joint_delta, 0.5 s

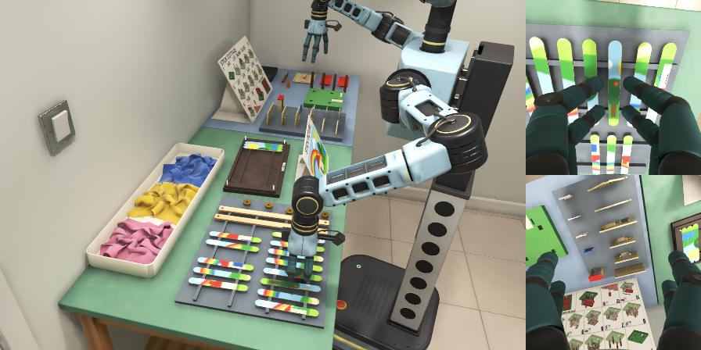R joints 90 48 -65 91 -90 115 133, 495 -252 321, 0 0 -100, 0 100 0, 112, tips 19 -66 131, 19 66 131, -19 66 131, -19 -66 131. L joints 75 130 -104 110 -90 63 89, 162 589 75, 0 0 -100, -34 94 0, 19, tips 19 18 131, 19 -17 131, -19 -17 131, -19 18 131. Torso joints 712. Base. Camera -69 1231 798, 39 -74 -56, -88 -48 2

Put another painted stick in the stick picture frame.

R500499500499500500500500 L503462466470494468503501i500500500m500500500r500500500 B500500500
